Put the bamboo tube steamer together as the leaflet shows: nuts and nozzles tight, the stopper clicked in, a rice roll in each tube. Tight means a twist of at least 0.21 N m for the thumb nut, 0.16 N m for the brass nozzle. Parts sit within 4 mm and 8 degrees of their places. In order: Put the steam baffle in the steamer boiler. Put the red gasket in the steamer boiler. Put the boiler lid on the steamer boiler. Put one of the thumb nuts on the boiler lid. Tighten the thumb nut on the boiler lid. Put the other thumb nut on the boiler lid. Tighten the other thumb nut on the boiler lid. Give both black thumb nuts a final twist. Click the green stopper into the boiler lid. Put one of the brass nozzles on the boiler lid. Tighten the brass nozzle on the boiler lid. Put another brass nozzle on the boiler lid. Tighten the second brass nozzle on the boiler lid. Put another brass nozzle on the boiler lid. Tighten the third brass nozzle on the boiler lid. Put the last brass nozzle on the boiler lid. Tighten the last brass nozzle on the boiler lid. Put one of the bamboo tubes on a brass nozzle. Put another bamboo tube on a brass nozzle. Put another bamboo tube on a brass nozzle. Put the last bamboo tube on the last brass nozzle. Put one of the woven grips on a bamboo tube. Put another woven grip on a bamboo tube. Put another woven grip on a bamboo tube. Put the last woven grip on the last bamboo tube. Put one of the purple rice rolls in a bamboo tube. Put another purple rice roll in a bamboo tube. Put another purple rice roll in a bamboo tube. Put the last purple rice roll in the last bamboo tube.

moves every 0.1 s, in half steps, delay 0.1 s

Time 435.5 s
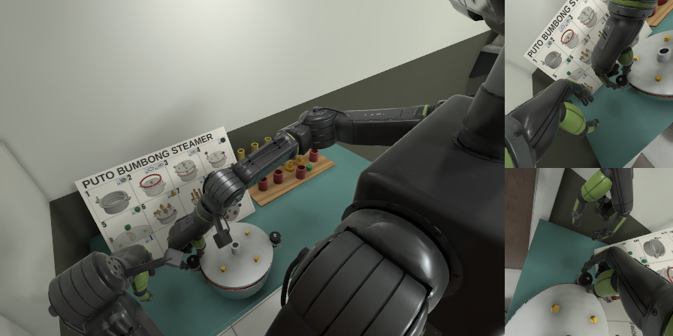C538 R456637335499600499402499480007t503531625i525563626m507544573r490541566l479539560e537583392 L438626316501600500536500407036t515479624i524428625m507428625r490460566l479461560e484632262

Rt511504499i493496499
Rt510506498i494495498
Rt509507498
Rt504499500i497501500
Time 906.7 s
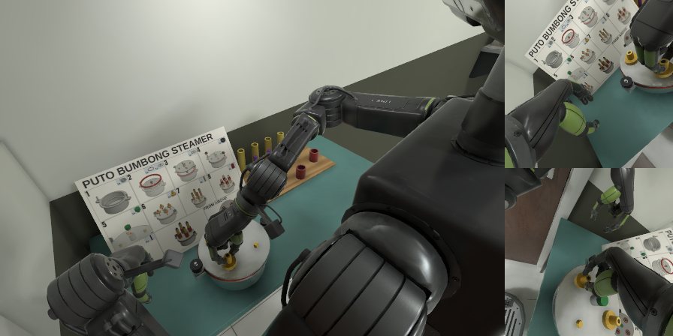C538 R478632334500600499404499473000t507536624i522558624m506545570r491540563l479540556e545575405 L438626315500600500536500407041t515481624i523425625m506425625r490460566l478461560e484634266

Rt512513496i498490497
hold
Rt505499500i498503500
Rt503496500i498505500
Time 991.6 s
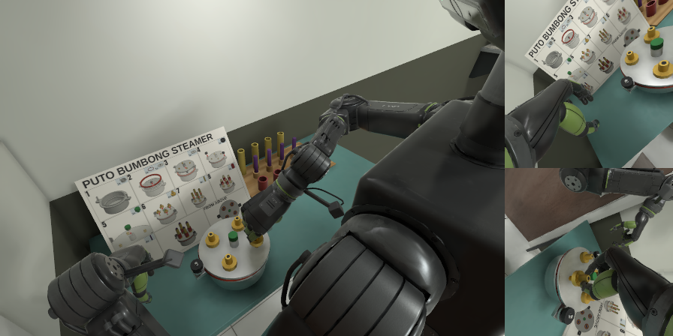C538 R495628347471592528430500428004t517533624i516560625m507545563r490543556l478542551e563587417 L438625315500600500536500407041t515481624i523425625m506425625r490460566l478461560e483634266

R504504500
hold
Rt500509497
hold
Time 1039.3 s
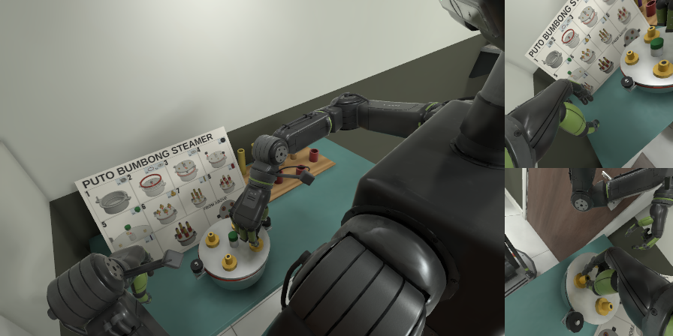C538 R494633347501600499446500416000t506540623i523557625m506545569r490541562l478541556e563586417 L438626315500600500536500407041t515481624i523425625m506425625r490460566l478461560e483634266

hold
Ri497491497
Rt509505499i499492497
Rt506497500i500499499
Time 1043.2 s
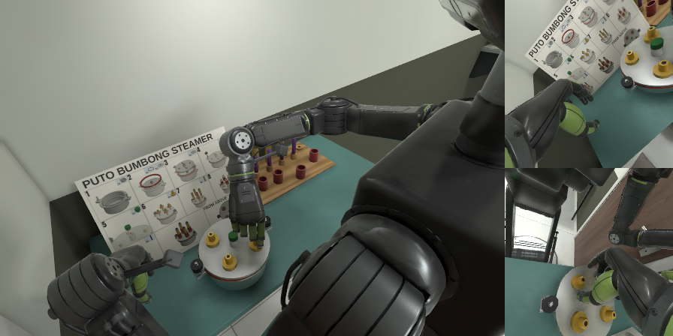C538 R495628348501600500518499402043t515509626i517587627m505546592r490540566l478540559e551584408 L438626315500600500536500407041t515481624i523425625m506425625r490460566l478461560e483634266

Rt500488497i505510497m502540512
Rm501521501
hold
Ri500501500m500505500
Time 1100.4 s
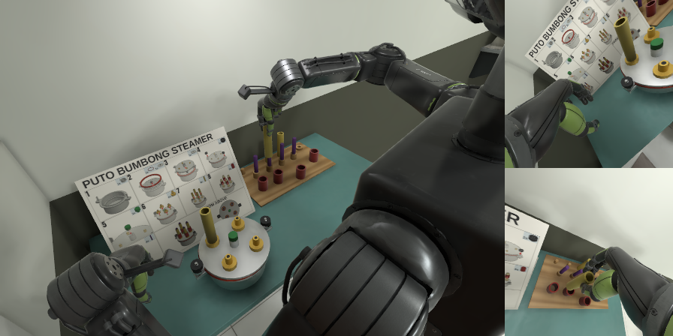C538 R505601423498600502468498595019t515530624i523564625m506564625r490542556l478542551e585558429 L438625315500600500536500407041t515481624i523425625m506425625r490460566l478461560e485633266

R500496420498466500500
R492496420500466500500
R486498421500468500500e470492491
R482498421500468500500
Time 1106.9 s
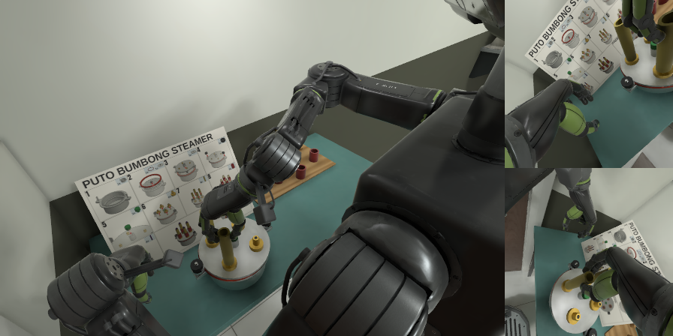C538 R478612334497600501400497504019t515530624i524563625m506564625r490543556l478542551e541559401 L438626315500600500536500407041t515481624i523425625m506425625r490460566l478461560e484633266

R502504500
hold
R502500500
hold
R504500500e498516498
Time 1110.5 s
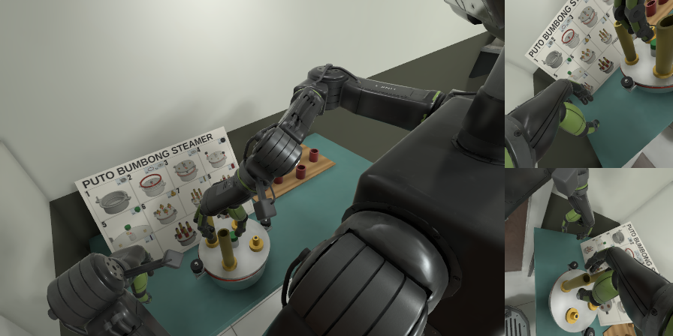C538 R479608334497600501400497504043t515518624i523575626m506576625r490540566l478539560e541560401 L438626315500600500536500407041t515481624i523425625m506425625r490460566l478461560e484633266

R504468508
R511472522500504500500e512472509
R520480545500518500500e525456521
R529488567500528500500
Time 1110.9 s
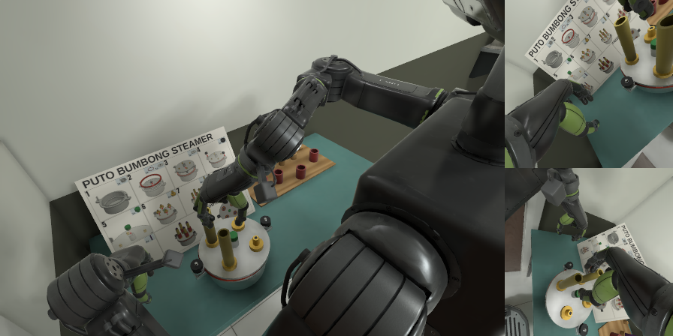C538 R480602338497600501400497507043t515518624i523575626m506576625r490540566l478539560e542556403 L438626315500600500536500407041t515481624i523425625m506425625r490460566l478461560e484634266

R534496575498530498500e538484536
R534502577498530498500
R532502579500530500500
R530504579500530498500
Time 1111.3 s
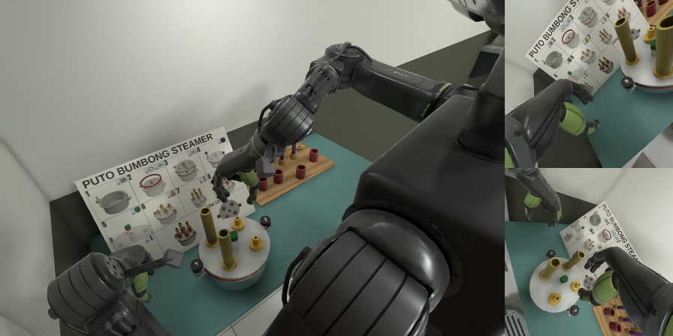C538 R486602354497600501404497529043t515518624i523575626m506576625r490540566l478539560e551551411 L438625315500600500536500407041t515481624i523425625m506425625r490460566l478461560e485633266

R530504579500530498500
R532504579500530498500e548500532
R532504579500530500500
R532504581500530500500
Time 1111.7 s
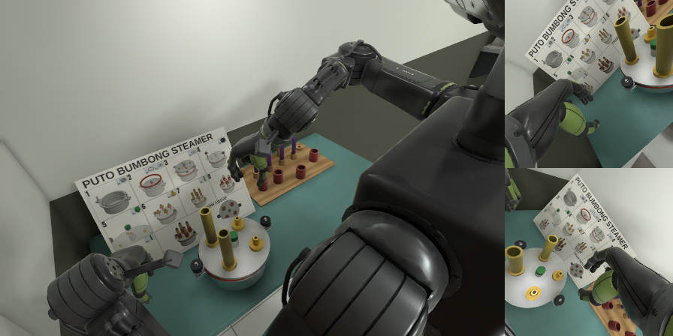C538 R492603371498600500413498550043t515518624i523575626m506576625r490540566l478539560e561552418 L438626315500600500536500407041t515481624i523425625m506425625r490460566l478461560e485633266

R532502581500528498500
R532502581500530498500
R528504579500532500500e545500520
R526510579500532500500
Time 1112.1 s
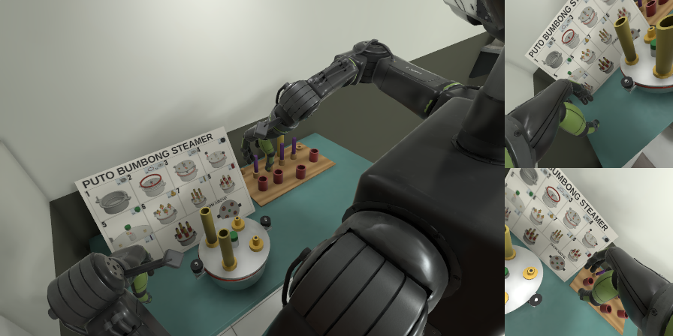C538 R498604388499600500427499568043t515518624i523575626m506576625r490540566l478539560e572554424 L438625315500600500536500407041t515481624i523425625m506425625r490460566l478461560e484634266

R524514579500534500500
R522518579500536500500
R520518579500534500500
R518518581500534500500e522508507
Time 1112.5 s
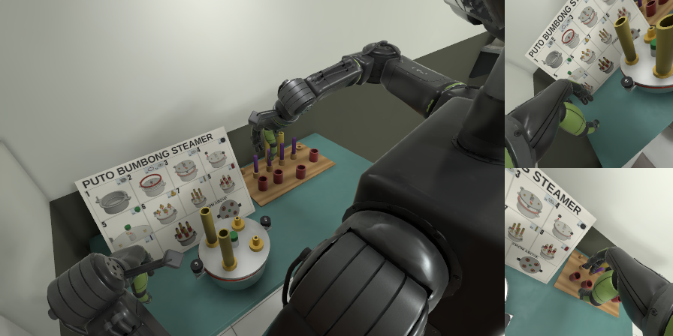C538 R503608405499600500446500584043t515518624i523575626m506576625r490540566l478539560e580556427 L438625315500600500536500407041t515481624i523425625m506425625r490460566l478461560e484634266

R518518581500536500500
R520518581502536500500
R522518579502536500500
R522516575502534500500
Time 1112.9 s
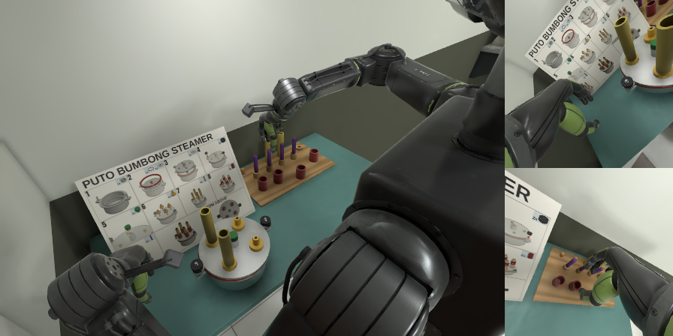C538 R506612423499600500471500596043t515518624i523575626m506576625r490540566l478539560e585558429 L438626315500600500536500407041t515481624i523425625m506425625r490460566l478461560e485633266

R522516577500534500500
R520516579500536502500e506506502
R520516579502536502500
R516514575502532500500
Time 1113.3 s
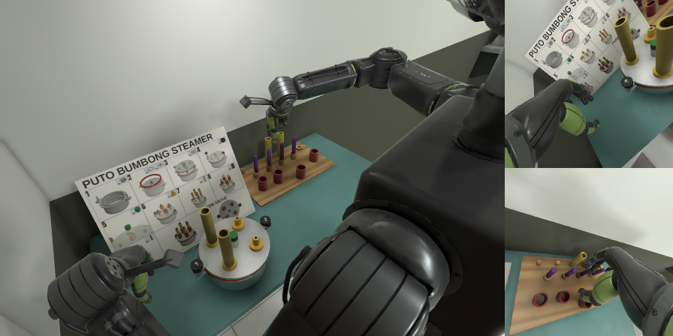C538 R510616440499600500497500600043t515518624i523575626m506576625r490540566l478539560e587561429 L438625315500600500536500407041t515481624i523425625m506425625r490460566l478461560e485633266

R507516568500524500500
R497516556500516500500
R490520547
R486520541
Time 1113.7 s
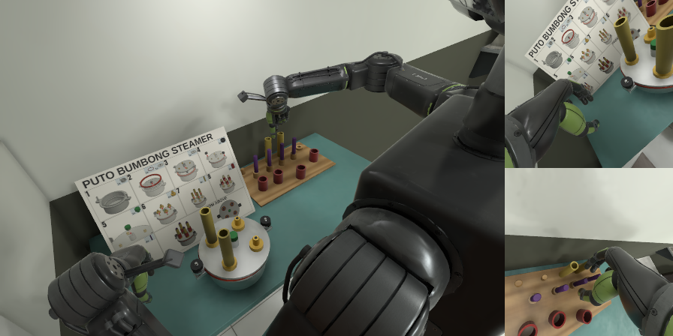C538 R511620455499600500513500599043t515518624i523575626m506576625r490540566l478539560e585563429 L438625315500600500536500407041t515481624i523425625m506425625r490460566l478461560e485633266

R488522535
R489520529
R493516518
R496512510
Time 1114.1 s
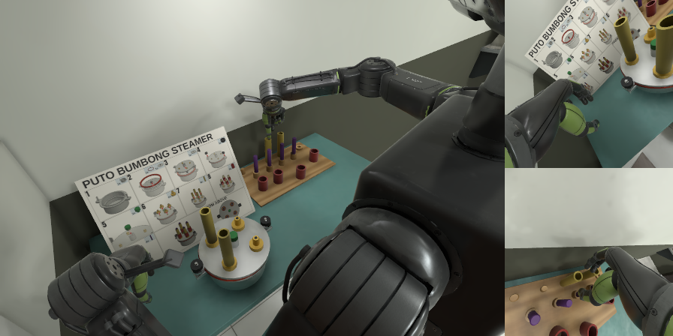C538 R508625462500600500513500599043t515518624i523575626m506576625r490540566l478539560e581566428 L438625315500600500536500407041t515481624i523425625m506425625r490460566l478461560e485633266

R498512506
R500512504
R500508502
R500504500
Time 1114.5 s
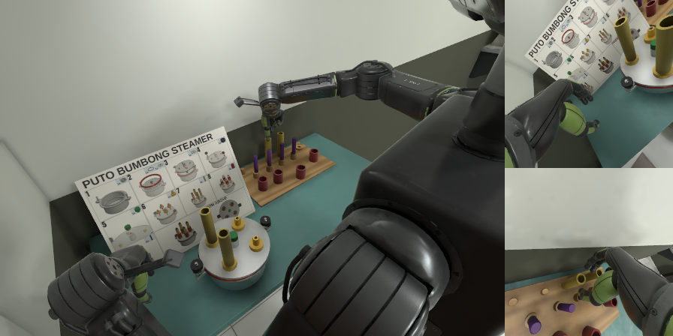C538 R507628463499600500513500599043t515518624i523575626m506576625r490540566l478539560e580568427 L438625315500600500536500407041t515481624i523425625m506425625r490460566l478461560e485633266

hold
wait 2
R504498500
hold
hold
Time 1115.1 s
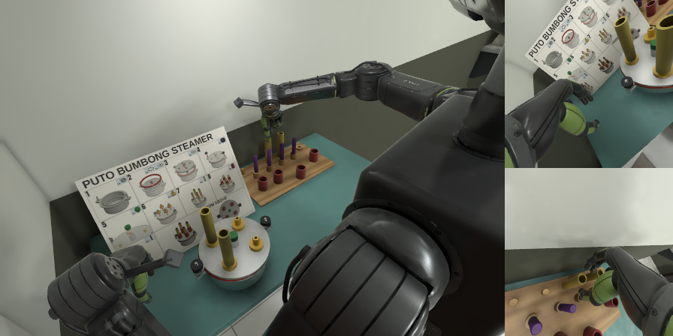C538 R507629463499600501513500599043t515518624i523575626m506576625r490540566l478539560e580568427 L438625315500600500536500407041t515481624i523425625m506425625r490460566l478461560e485633266

hold
R500502500
R500508500
R500514500
R502518502
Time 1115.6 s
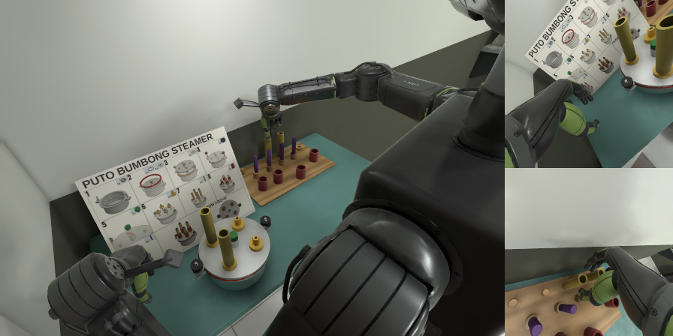C538 R507630464499600500513500599043t515518624i523575626m506576625r490540566l478539560e580569427 L438625315500600500536500407041t515481624i523425625m506425625r490460566l478461560e485633266

R502520502
R502518500
R502514500
R504508500
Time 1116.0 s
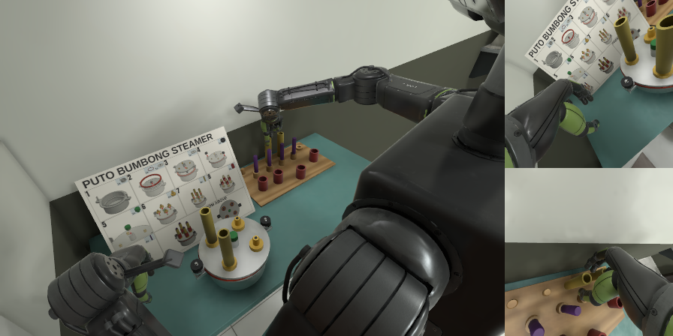C538 R507634464499600500513500599043t515518624i523575626m506576625r490540566l478539560e579571427 L438625315500600500536500407041t515481624i523425625m506425625r490460566l478461560e485633266

R504504498
hold
R502498500
hold
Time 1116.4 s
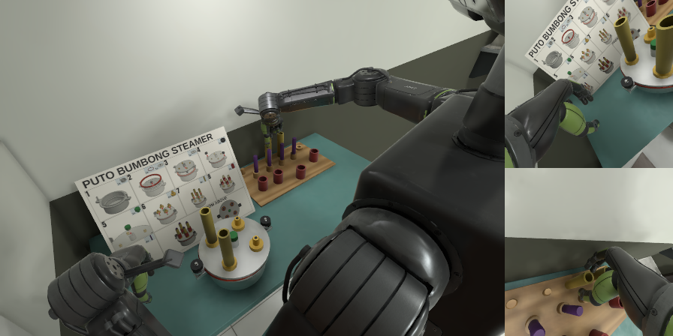C538 R507636464499600501513500599043t515518624i523575626m506576625r490540566l478539560e579572427 L438625315500600500536500407041t515481624i523425625m506425625r490460566l478461560e485633266

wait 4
R502496498
hold
R502498498
hold
hold
Rt500511501i500487500m500489501
hold
Rt500511500i500487499m500488500
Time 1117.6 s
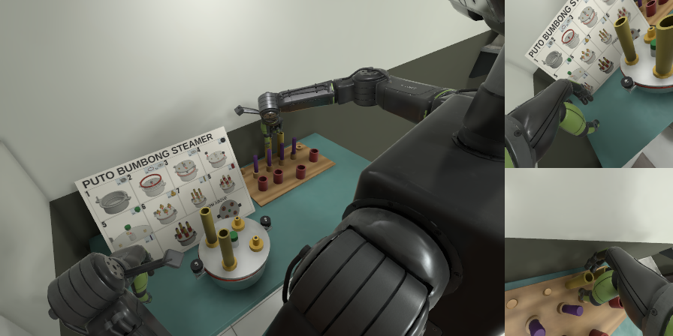C538 R507636464499600501513500599039t515520624i523573626m506574625r490540566l478539560e579572427 L438625315500600500536500407041t515481624i523425625m506425625r490460566l478461560e485633266

hold
Rt501502499i500498499m500499499
Rt501506498i499496499m500499499r500500499l500500499
Rt502511497i499494498m500497498r500500497l501500497
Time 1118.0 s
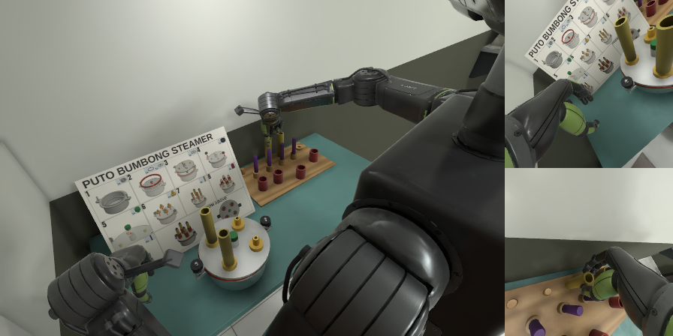C538 R507636464499600501513500599021t514527625i524563626m506563625r490540566l478539560e579572427 L438625315500600500536500407041t515481624i523425625m506425625r490460566l478461560e485633266

Rt501512497i499493498m500496498
Ri499492498r500500497l501501497
Rr500500497l501500497
Rl500500498
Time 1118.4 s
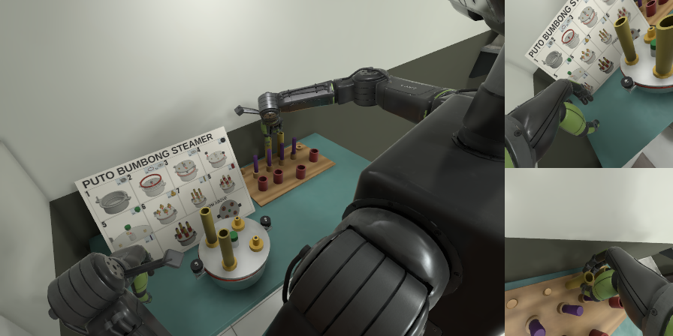C538 R507636464499600501513500599019t515529624i524563626m506563624r490540563l479539557e579572427 L438625315500600500536500407041t515481624i523425625m506425625r490460566l478461560e485633266

Rt502511497r500500497l500500498
hold
Rr500501497l500501498
hold
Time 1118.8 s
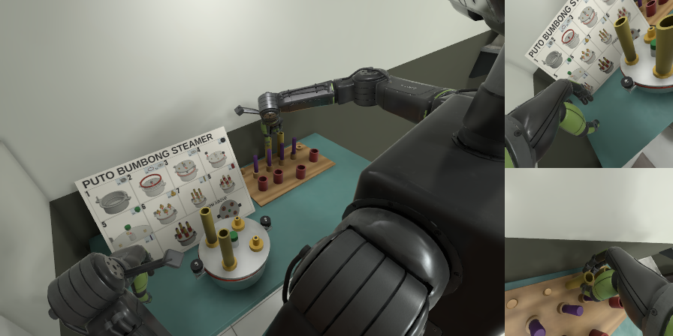C538 R507636464499600501513500599019t515529624i524563626m506563624r490540560l479540554e579572427 L438625315500600500536500407041t515481624i523425625m506425625r490460566l478461560e485633266

R502494500
R502490500r500501498l500501498
R502484500
R504478500
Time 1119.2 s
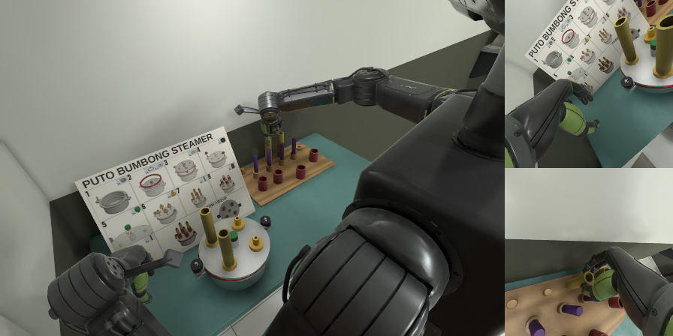C538 R507635464499600501513500599019t515529624i524563626m506563624r490541558l479541552e579572427 L438625315500600500536500407041t515481624i523425625m506425625r490460566l478461560e485633266

R504474500r499501499l500501500
R504472500
R502472498
R500472498
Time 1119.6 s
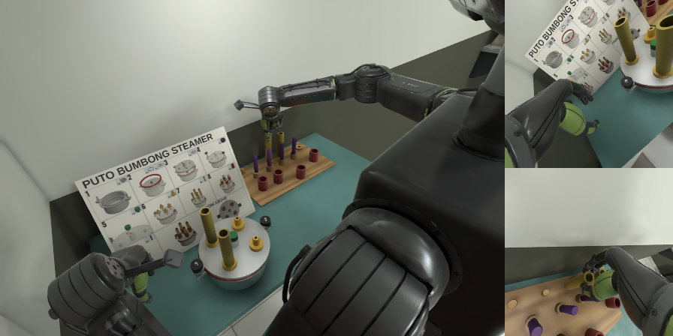C538 R507630464499600501513500599019t515529624i524563626m506563624r490542556l478542551e580570427 L438625315500600500536500407041t515481624i523425625m506425625r490460566l478461560e485633266

R502464498
R504454498
R506444496e506470504
R508436494
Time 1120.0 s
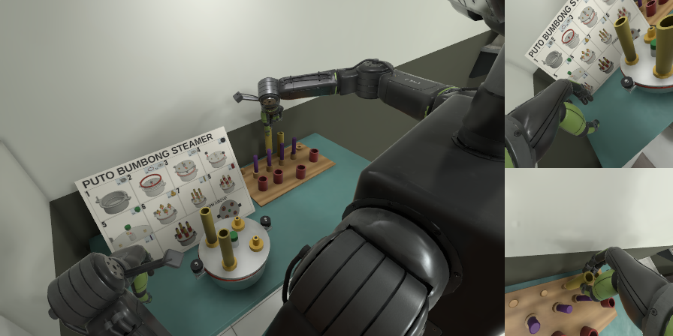C538 R507623464499600501513499599019t515529624i524563626m506563624r490542556l478542551e580566427 L438625315500600500536500407041t515481624i523425625m506425625r490460566l478461560e485633266

R508432490
R505430488
R501440474500494500500
R496452454500484500500
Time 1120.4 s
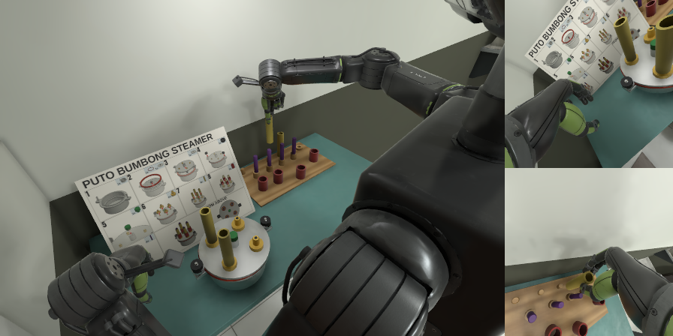C538 R508609462499600501513499599019t515529624i524563626m506563624r490542556l478542551e582560428 L438625315500600500536500407041t515481624i523425625m506425625r490460566l478461560e485633266

R493468436500476500500e510480502
R488486424500474500500
R486496419500472500500
R486498419500472500500
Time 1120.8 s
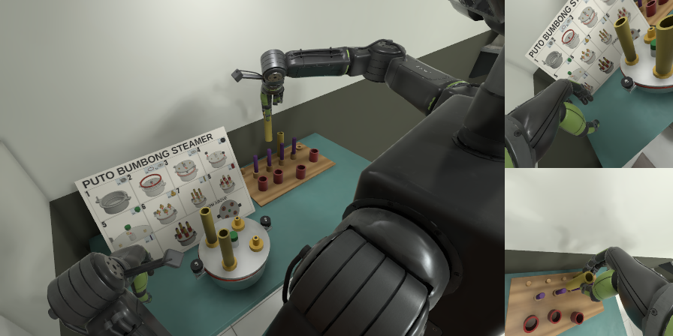C538 R506602449499600501498499600019t515529624i524563626m506563624r490542556l478542551e584556428 L438625315500600500536500407041t515481624i523425625m506425625r490460566l478461560e485633266

R488496420498472500500
R492498420498470500500e496494498
R492498420500470500500
R490496422500472500500
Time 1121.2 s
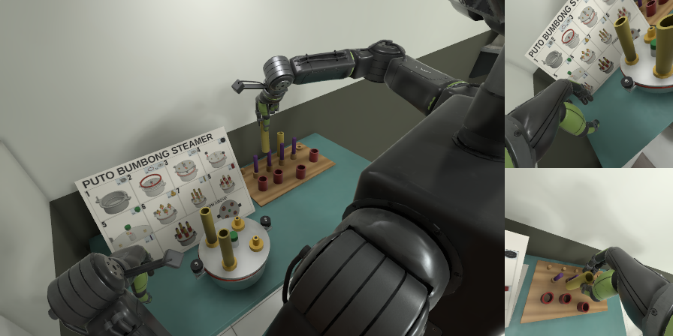C538 R503602432499600501476499597019t515529624i524563626m506563624r490542556l478542551e584555428 L438626315500600500536500407041t515481624i523425625m506425625r490460566l478461560e485633266

R486496421498472500500
R486496421498470500500
R486498421500472500500e476494491
R484500421500472500500
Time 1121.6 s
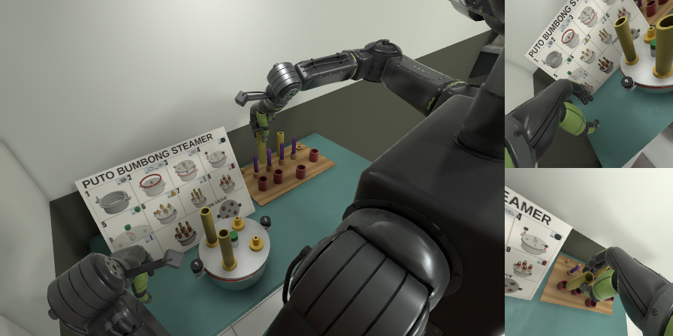C538 R500602415499600500456499590019t515529624i524563626m506563624r490542556l478542551e580555427 L438625315500600500536500407041t515481624i523425625m506425625r490460566l478461560e485633266

R482498421500472500500
R478496423500474502500t501510498i498491497r500501500
R474496423500474502500
R472496421498474500500e453494478
